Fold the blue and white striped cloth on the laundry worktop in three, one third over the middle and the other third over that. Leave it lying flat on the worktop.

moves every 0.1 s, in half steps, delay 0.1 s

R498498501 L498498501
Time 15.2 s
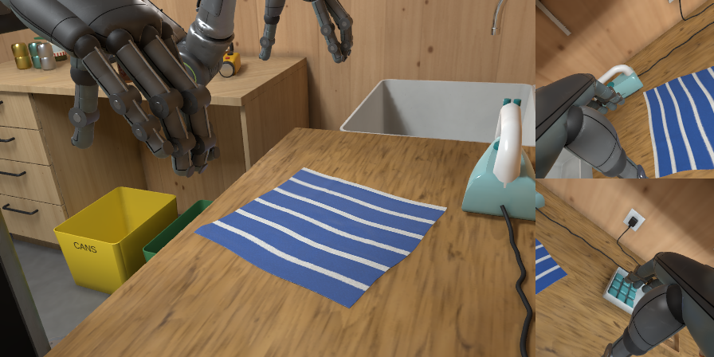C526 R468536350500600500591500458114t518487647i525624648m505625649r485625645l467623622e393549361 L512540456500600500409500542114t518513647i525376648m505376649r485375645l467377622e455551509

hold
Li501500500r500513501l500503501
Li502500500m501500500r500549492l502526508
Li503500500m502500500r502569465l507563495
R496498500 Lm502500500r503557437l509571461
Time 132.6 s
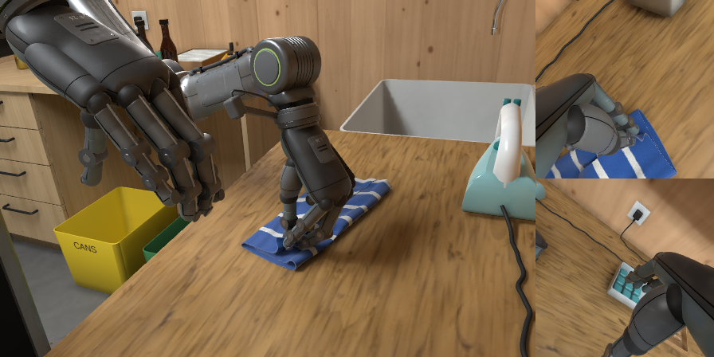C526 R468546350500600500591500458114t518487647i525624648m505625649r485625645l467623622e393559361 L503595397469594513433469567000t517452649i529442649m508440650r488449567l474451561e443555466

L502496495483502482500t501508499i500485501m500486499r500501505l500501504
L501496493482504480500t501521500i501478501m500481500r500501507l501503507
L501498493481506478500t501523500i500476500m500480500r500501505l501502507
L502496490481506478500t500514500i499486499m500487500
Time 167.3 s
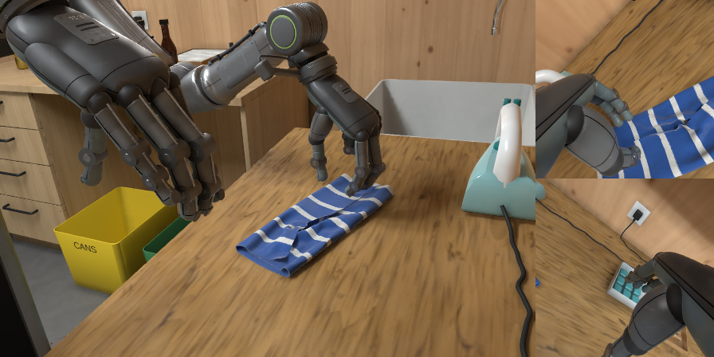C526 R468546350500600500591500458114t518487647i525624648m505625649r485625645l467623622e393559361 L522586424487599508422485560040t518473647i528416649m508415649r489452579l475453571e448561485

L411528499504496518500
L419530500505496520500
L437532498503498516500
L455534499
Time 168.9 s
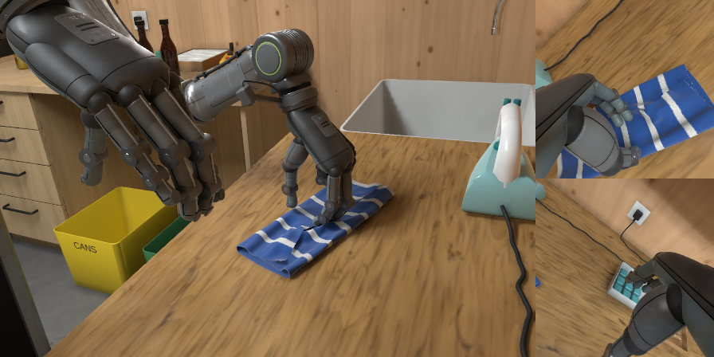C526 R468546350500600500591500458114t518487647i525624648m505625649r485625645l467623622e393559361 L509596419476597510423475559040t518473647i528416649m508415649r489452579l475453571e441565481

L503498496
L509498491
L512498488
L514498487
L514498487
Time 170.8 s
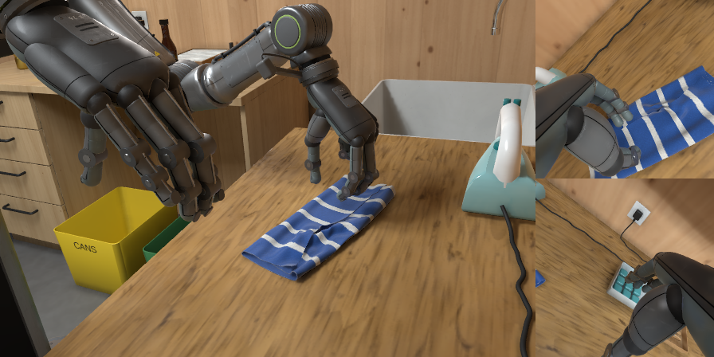C526 R468546350500600500591500458114t518487647i525624648m505625649r485625645l467623622e393559361 L522585427483598508425482564040t518473647i528416649m508415649r489452579l475453571e452559491

L540482572497508493500
hold
hold
L500496504
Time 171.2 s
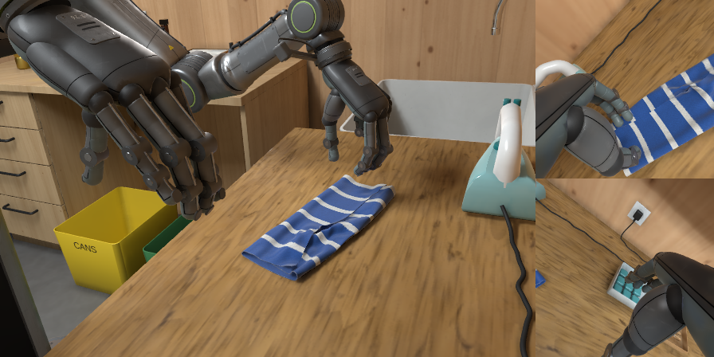C526 R468546350500600500591500458114t518487647i525624648m505625649r485625645l467623622e393559361 L529583438487599506427486567040t518473647i528416649m508415649r489452579l475453571e456559499

hold
hold
L466504474502496504500
L434510444502492508500
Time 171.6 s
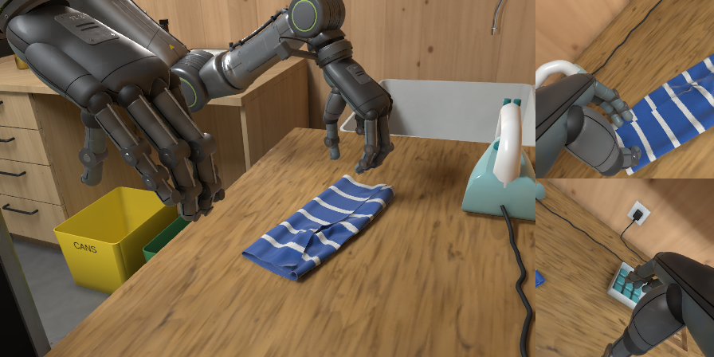C526 R468546350500600500591500458114t518487647i525624648m505625649r485625645l467623622e393559361 L529583438487599507427486567040t518473647i528416649m508415649r489452579l475453571e456559499

L408516421503490512500
L402518418504488514500
L406520422504488514500
L415524431504488514500
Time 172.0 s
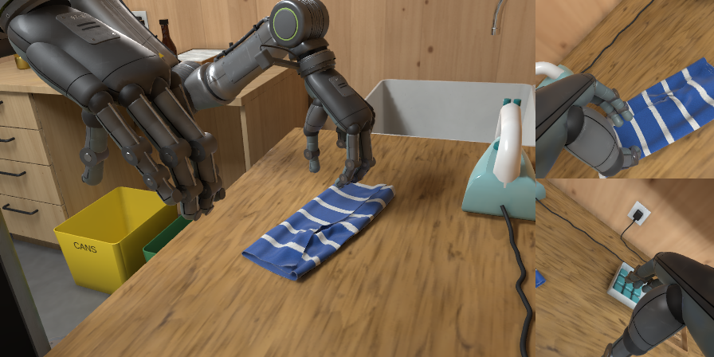C526 R468546350500600500591500458114t518487647i525624648m505625649r485625645l467623622e393559361 L516586427481598507425481563040t518473647i528416649m508415649r489452579l475453571e446563487

L424526441504492509500
L433528450503496505500
L445530462502498504500
L459530473
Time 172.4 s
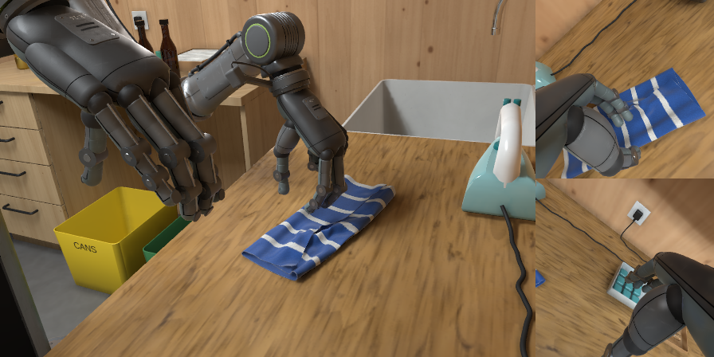C526 R468546350500600500591500458114t518487647i525624648m505625649r485625645l467623622e393559361 L504590417475597508423476559040t518473647i528416649m508415649r489452579l475453571e437566478

L475528483
L489524490
L501516493
L509508491
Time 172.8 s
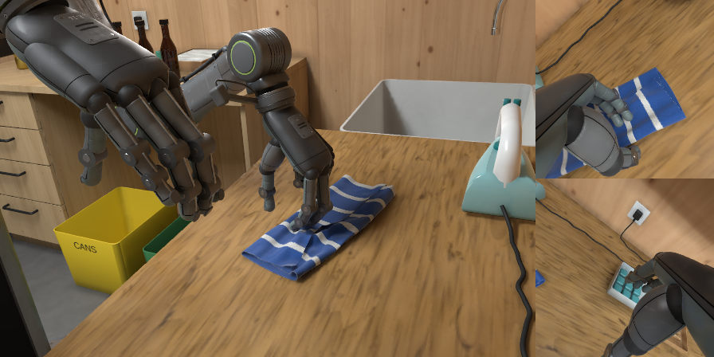C526 R468546350500600500591500458114t518487647i525624648m505625649r485625645l467623622e393559361 L500595414475596508423475559040t518473647i528416649m508415649r489452579l475453571e434567476

L512502488
L514500487
L514498487
L515498489
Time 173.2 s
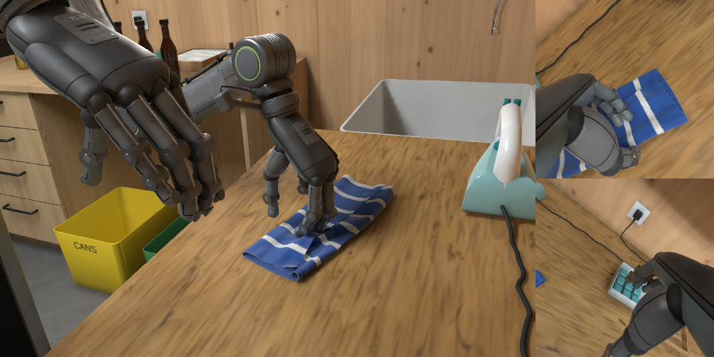C526 R468546350500600500591500458114t518487647i525624648m505625649r485625645l467623622e393559361 L502596412474596508423475559040t518473647i528416649m508415649r489452579l475453571e436566475

L515498489
L513498490
L509496491
hold
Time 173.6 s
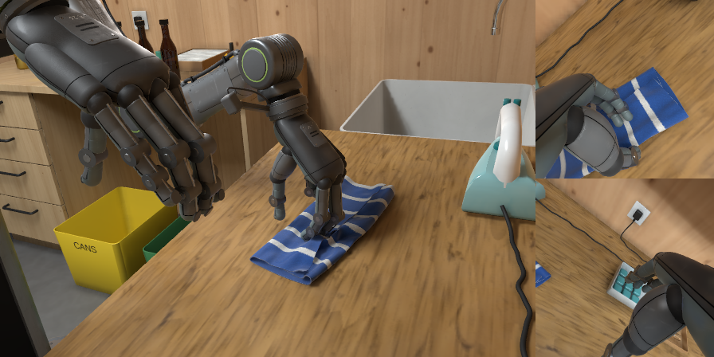C526 R468546350500600500591500458114t518487647i525624648m505625649r485625645l467623622e393559361 L504596410474596508423475559040t518473647i528416649m508415649r489452579l475453571e438563474

hold
hold
hold
L501484502498496492500
L506472508496492486500t500496500i500502500m500502500r500500499
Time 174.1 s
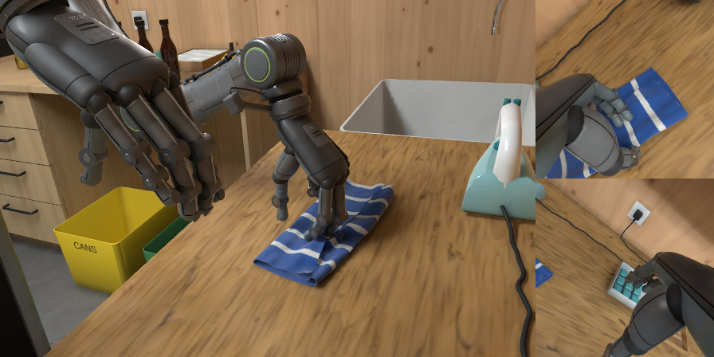C526 R468546350500600500591500458114t518487647i525624648m505625649r485625645l467623622e393559361 L505595409475597508423475558040t518473647i528416649m508415649r489452579l475453571e438563474

L522468527491488480500t500499500i500501500m500501500r500501500
L539474550488484475500t500498500i500501500
L547484564486484474500t500494499i500503499m500503499r500500499l500500499
L548496566485484476500t500501500i500501500m500500501r499500500l500501500
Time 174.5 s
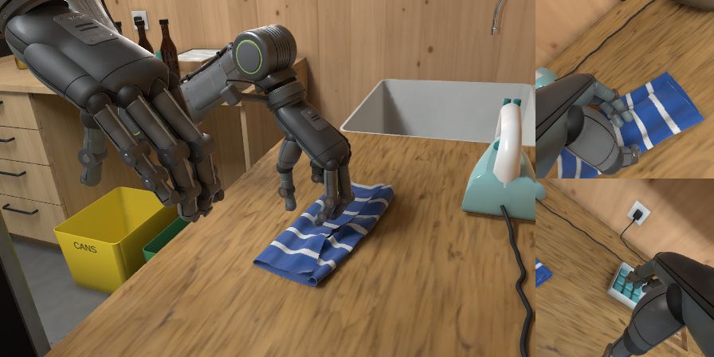C526 R468546350500600500591500458114t518487647i525624648m505625649r485625645l467623622e393559361 L511591414487599501416489553035t518470647i528418649m508417649r489452578l475453570e436567479

L540508557484488479500t500497500i500502500m500502500r500500499
L533516547484490481500t500503501i500499501m500500501r500500501
L519514531
Li500499500
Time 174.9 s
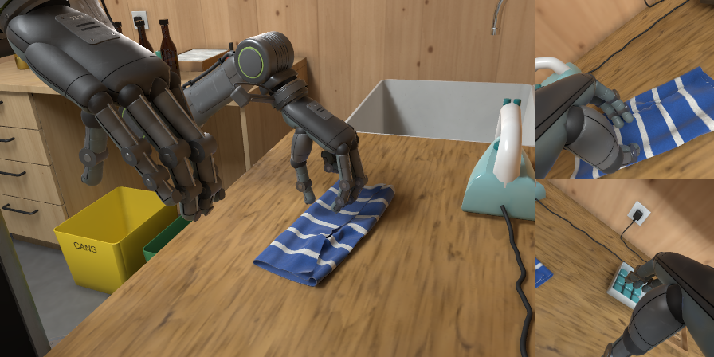C526 R468546350500600500591500458114t518487647i525624648m505625649r485625645l467623622e393559361 L517593422498600492413502548035t518470648i528418649m508418649r488452578l474454571e433572487

L503502507498498496500
hold
hold
hold
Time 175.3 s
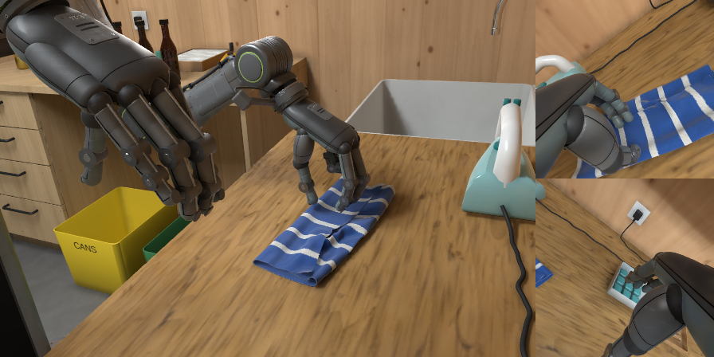C526 R468546350500600500591500458114t518487647i525624648m505625649r485625645l467623622e393559361 L518594423499600491412503548035t518471648i528418649m508418650r488452579l474454571e433573488

L495506498506502493500
L492516497509504487500
L492520497
L495520498505502491500
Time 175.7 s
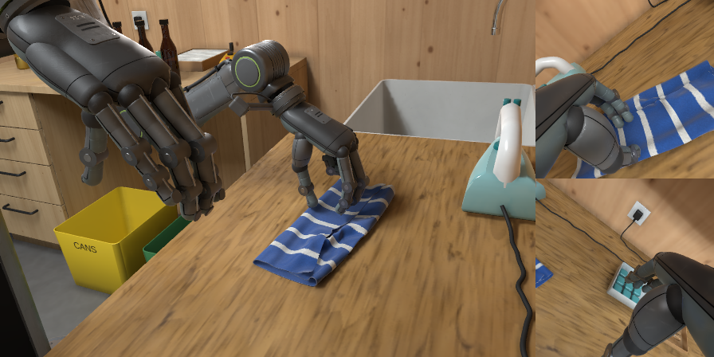C526 R468546350500600500591500458114t518487647i525624648m505625649r485625645l467623622e393559361 L518596422504600495413506549035t518471648i528418649m508418650r488452579l474454571e430574486

L501512497500500496500
L507508497498500496500
L513502494
L514498491
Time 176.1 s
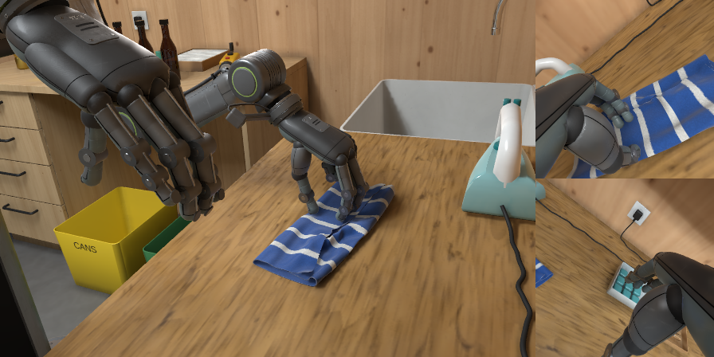C526 R468546350500600500591500458114t518487647i525624648m505625649r485625645l467623622e393559361 L518598422506600495413508549036t518471648i528418649m508418650r488452579l474454571e429574486

L515498491
L515498491500500500500t500499500
L515498491501500502500
L514498491
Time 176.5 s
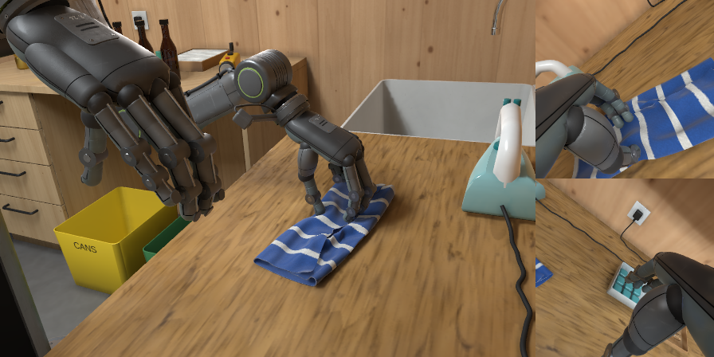C526 R468546350500600500591500458114t518487647i525624648m505625649r485625645l467623622e393559361 L521598420505600495413507549035t518471648i528418649m508418650r488452579l474454571e432573485

hold
L503498496
hold
hold
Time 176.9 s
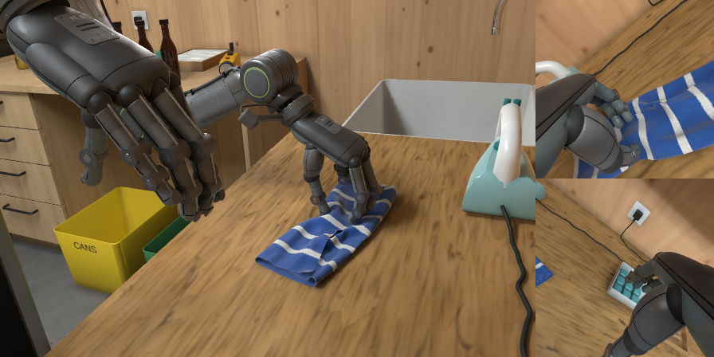C526 R468546350500600500591500458114t518487647i525624648m505625649r485625645l467623622e393559361 L522597419505600495413507549035t518471648i528418649m508418650r488452579l474454571e433572485

hold
L498498501t499500500
hold
L496496502497500495500
L492494506488500484500
L485494511484500479500
L481494516485500483500t501500500
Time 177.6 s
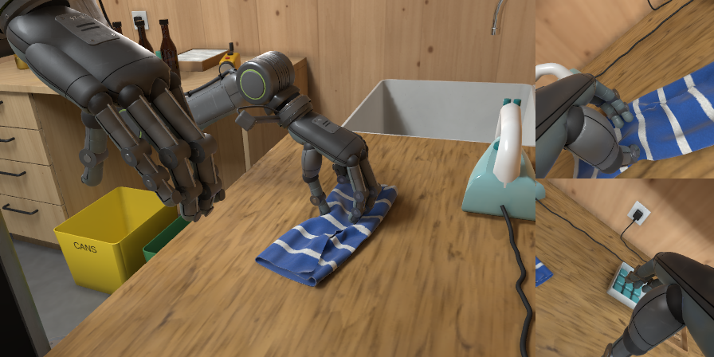C526 R468546350500600500591500458114t518487647i525624648m505625649r485625645l467623622e393559361 L522597419511599491414514549035t517471648i528418649m508418650r488452579l474454571e429574486

L479496516490500489500
L479498516
L484496512502500504500
L492488506509500514500
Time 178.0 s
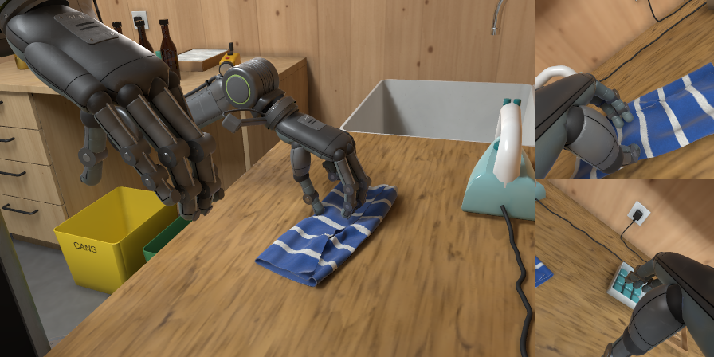C526 R468546350500600500591500458114t518487647i525624648m505625649r485625645l467623622e393559361 L519597421515598487415519548035t518470648i528418649m508418650r488452579l474454571e424578488

L498480501516502526500t500501500
L502476499520504535500
L500478500524504537500
L497484499527506538500
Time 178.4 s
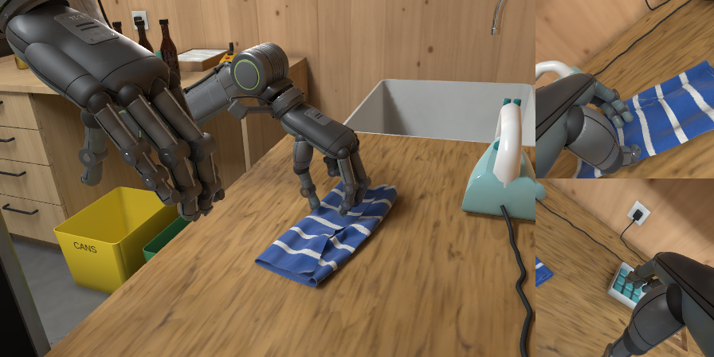C526 R468546350500600500591500458114t518487647i525624648m505625649r485625645l467623622e393559361 L518594422499600497414501551036t518471648i528418649m508418650r488452579l474454571e434572486

L496490500523506531500
L496492502516504519500
hold
hold
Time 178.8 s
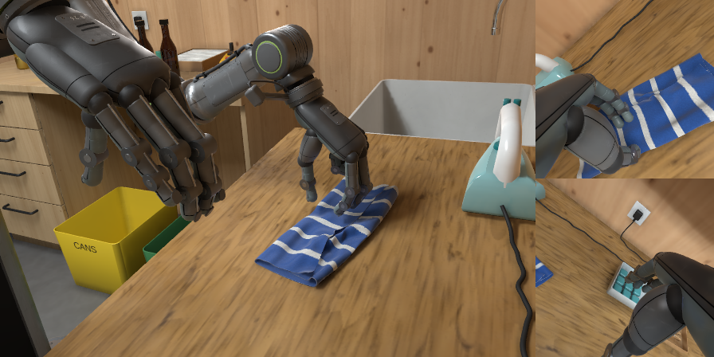C526 R468546350500600500591500458114t518487647i525624648m505625649r485625645l467623622e393559361 L518593422486599507416484552036t518471648i528418649m508418650r488452579l474454571e442565483

hold
hold
hold
L497506499504498498500
L497512499506496499500
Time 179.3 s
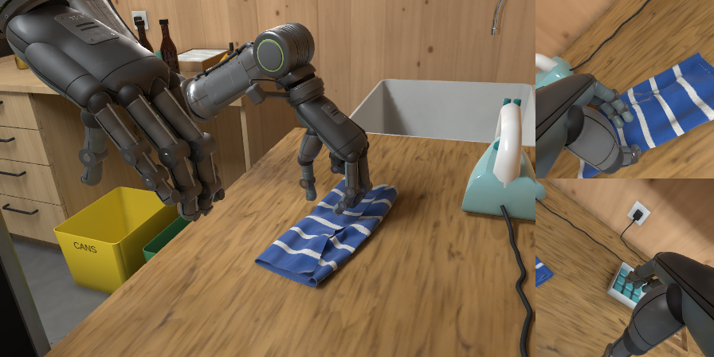C526 R468546350500600500591500458114t518487647i525624648m505625649r485625645l467623622e393559361 L518593422486599508416484552036t518471648i528418649m508418650r488452579l474454571e442565482

L496516497
L499514498
L505510496
L511504495
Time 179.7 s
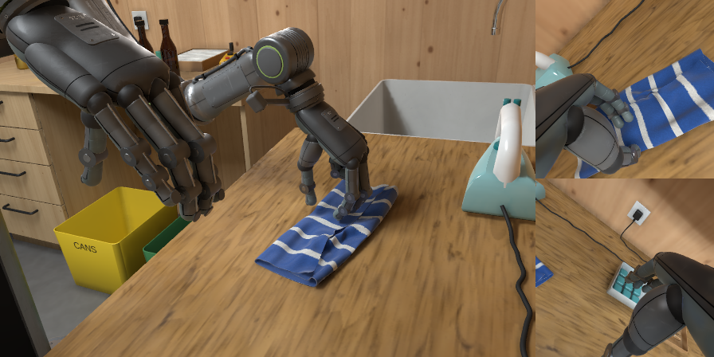C526 R468546350500600500591500458114t518487647i525624648m505625649r485625645l467623622e393559361 L517596422485598510415482550036t518471648i528418649m508418650r488452579l474454571e441565481

L514500491
L515498491
L515496491
L514498491
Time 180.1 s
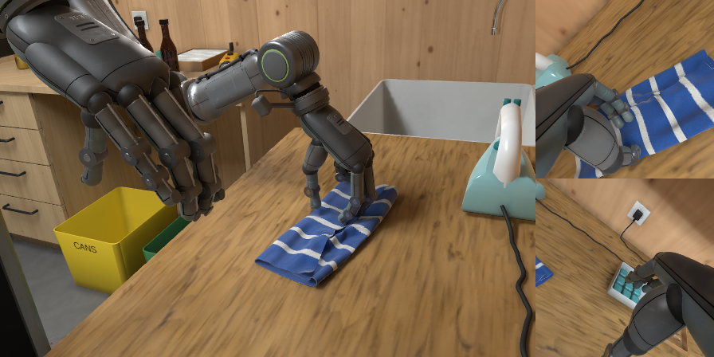C526 R468546350500600500591500458114t518487647i525624648m505625649r485625645l467623622e393559361 L520596420485598510415482550036t518471648i528418649m508418650r488452579l474454571e443563480

L514498491
L513498490
L510496493
hold
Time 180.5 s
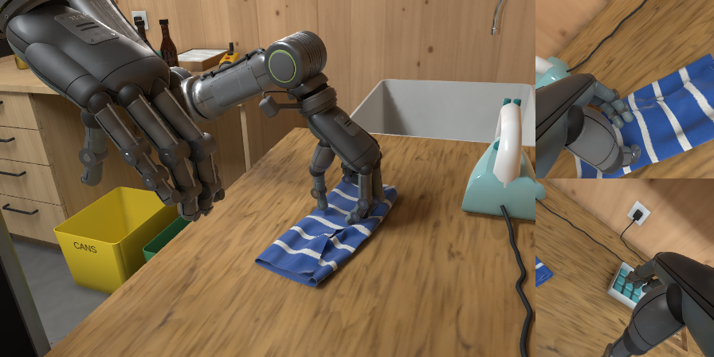C526 R468546350500600500591500458114t518487647i525624648m505625649r485625645l467623622e393559361 L522596418485598510415482550036t518471648i528418649m508418650r488452579l474454571e445561479

L500498500
hold
hold
L497484499
L495474498
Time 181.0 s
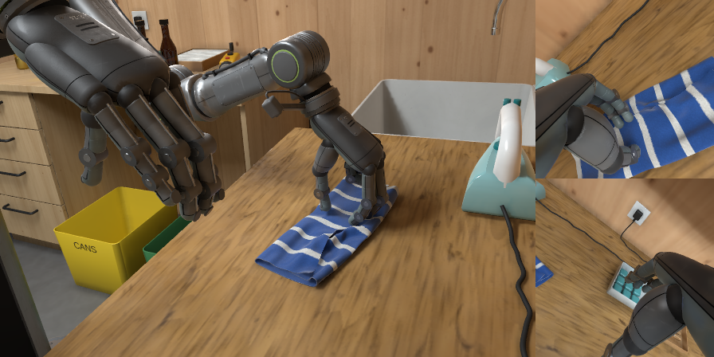C526 R468546350500600500591500458114t518487647i525624648m505625649r485625645l467623622e393559361 L523596418486598510415482550036t518471648i528418649m508418650r488452579l474454571e445560479

L472472493
L449482491
L439500491
L446512492
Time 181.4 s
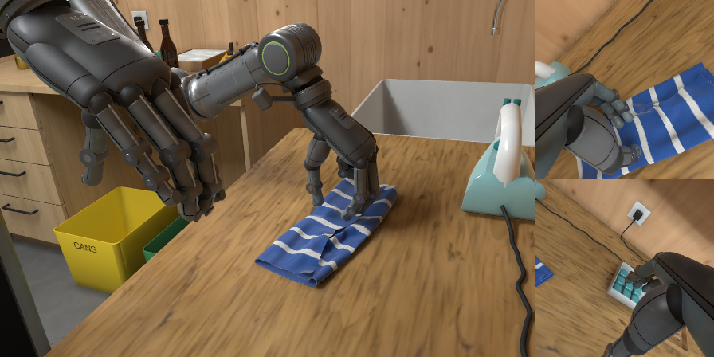C526 R468546350500600500591500458114t518487647i525624648m505625649r485625645l467623622e393559361 L517593417486599510415483550036t518471648i528418649m508418650r488452579l474454571e441563477

L464518495
L483520497
L498514496
L506508495
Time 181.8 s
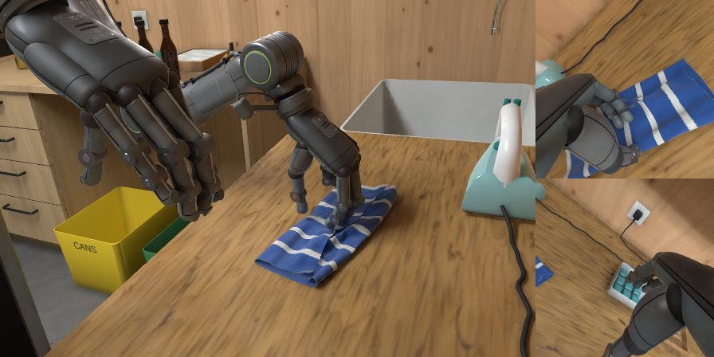C526 R468546350500600500591500458114t518487647i525624648m505625649r485625645l467623622e393559361 L513596415486598510415483550036t518471648i528418649m508418650r488452579l474454571e437565476

L512500492
L514498491
L514496491
L514498491
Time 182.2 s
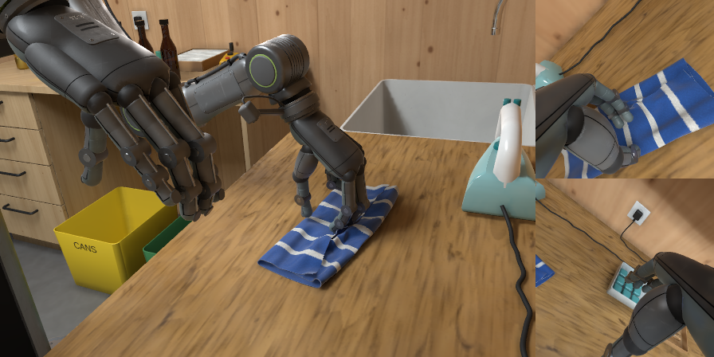C526 R468546350500600500591500458114t518487647i525624648m505625649r485625645l467623622e393559361 L516596414486598510415482550035t518471648i528418649m508418650r488452579l474454571e439563475

L514498491
L512498492
L508498494
hold
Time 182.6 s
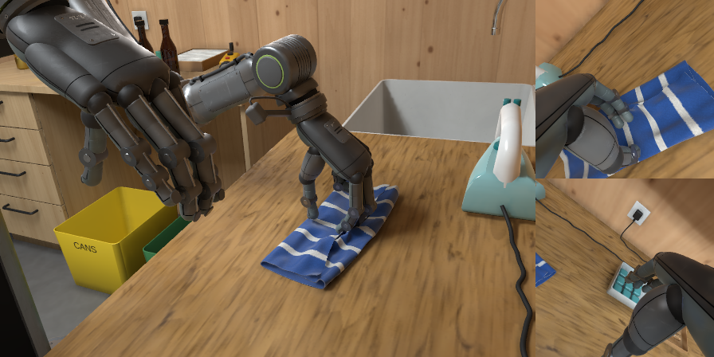C526 R468546350500600500591500458114t518487647i525624648m505625649r485625645l467623622e393559361 L518596412485598510415482550035t518471648i528418649m508418650r488452579l474454571e441561474

L500498500
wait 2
L499484498496498497500t500497500i500503500m500504499
L499474494491496495500t500493500i500506500m500506499
L492472482487496491500t500495500i500505500
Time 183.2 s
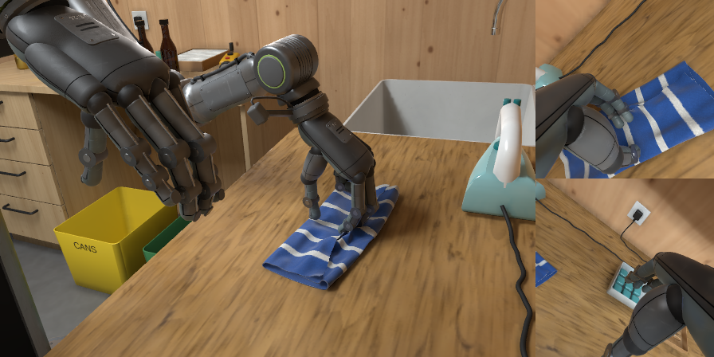C526 R468546350500600500591500458114t518487647i525624648m505625649r485625645l467623622e393559361 L518596412486599509415483550032t518470648i528420649m508420649r488452579l474454571e441561474

L481480474483498483500t500496500i500505500m500504500
L474490468483500482500t500496500i500505500m500504500
L473500471484500479500
L480510481486500484500t500499500i500501500m500501500
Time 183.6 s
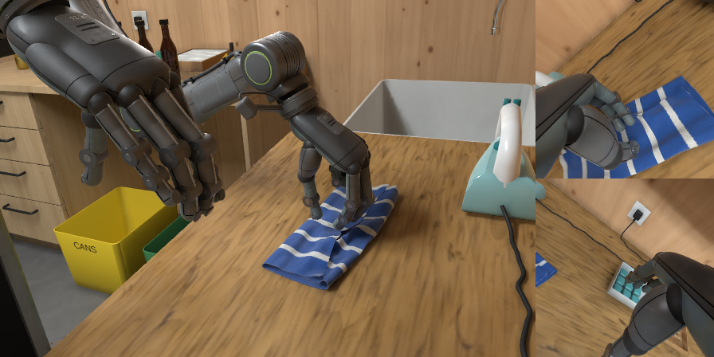C526 R468546350500600500591500458114t518487647i525624648m505625649r485625645l467623622e393559361 L516593407494600500413495550019t518463648i528427649m508426649r488452579l474454571e434566473

L486518489490500487500t500495498i500503499m500502499r500500498l501499499
L492520497t499500500i501500500m500499500r499500500l501499500
L496522500t500496499i500502500m500501500r500500499
Lt501493498i499503499m500503499r500499497l500500497
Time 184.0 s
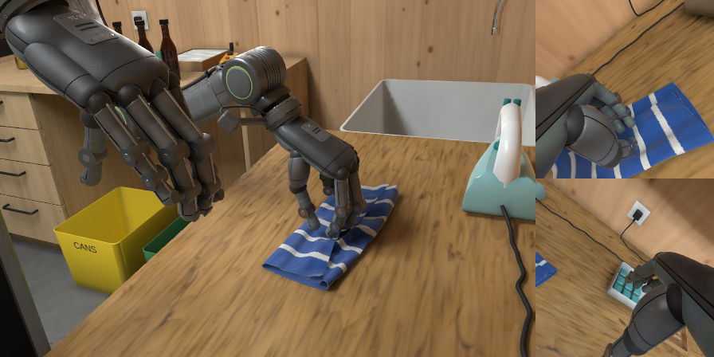C526 R468546350500600500591500458114t518487647i525624648m505625649r485625645l467623622e393559361 L514596405501600495413503550015t518461647i529428649m508427648r488452578l475453570e429569473

Lt501488497i499506498m500505498r500500496
Lt499504501i500498500m500499501r500500502l500500501
L497500504t499505502i500498501m500498501r500500503
Lt499508503i500496502m500497502
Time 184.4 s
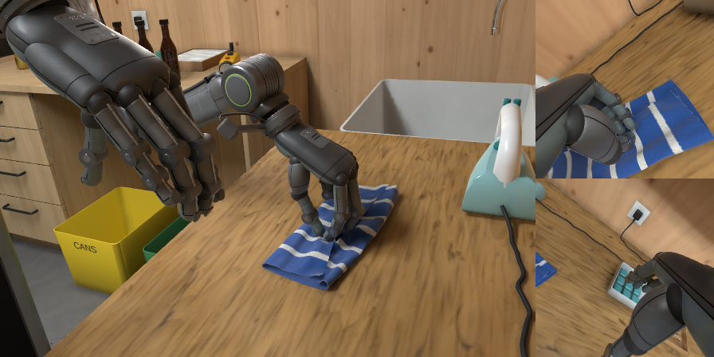C526 R468546350500600500591500458114t518487647i525624648m505625649r485625645l467623622e393559361 L514597405501600495413504550008t518456646i528431648m508429648r488452577l475453569e429569474

Lt500503501r500500501
hold
Li500499500
L504498498t500504500i500496500m500496500
L507498497t500507500i500492500m500493500
